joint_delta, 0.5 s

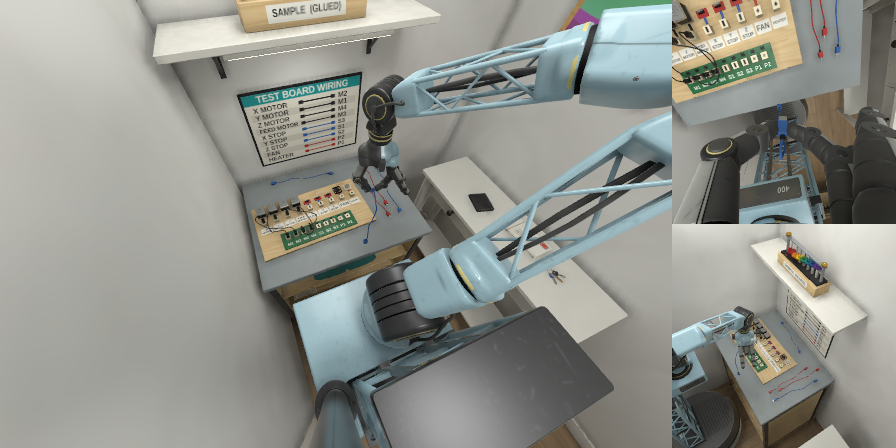R joints 100 37 103 135 139 -65 -44, 424 -122 345, -5 -2 -100, -30 -95 3, 10, tips 0 -20 176, 30 104 173, 0 14 176, -30 103 174. Torso joints 613. Base. Camera 4 178 901, 50 -20 -84, -37 -93 0

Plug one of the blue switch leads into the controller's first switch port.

R482543536506473464382490t500515494i500503498m500477489r500505497 T499 B500500500
